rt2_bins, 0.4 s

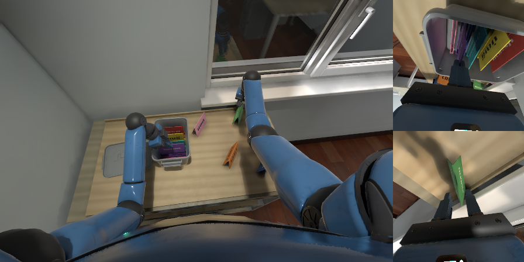R 699 -353 140, 15 -8 -98, 48 88 0, 34. L 485 73 154, -1 -43 -90, 100 -3 1, 1. Base. Camera 101 -9 854, 54 -7 -84, -13 -99 0

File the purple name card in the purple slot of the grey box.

0 128 128 125 128 128 128 164 128 128 107 128 129 128 255 128 128 128
